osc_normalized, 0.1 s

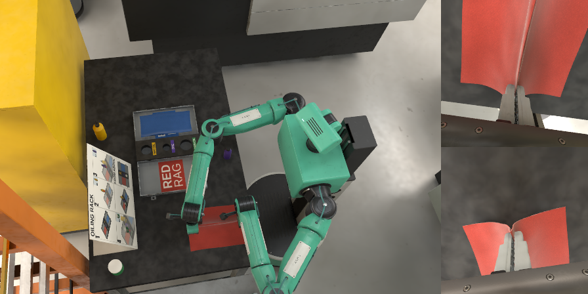R 598 186 60, 0 0 -100, -1 -100 0, 2. L 378 186 58, 0 0 -100, -1 -100 0, 2. Base. Camera 654 700 1842, -12 -44 -89, -99 16 6

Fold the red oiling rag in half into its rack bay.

[0.007, -0.007, 0.089, 0.000, 0.000, 0.000, 1.00, 0.005, -0.006, 0.089, 0.000, 0.000, 0.000, 0.97, 0.000, 0.000, 0.000]
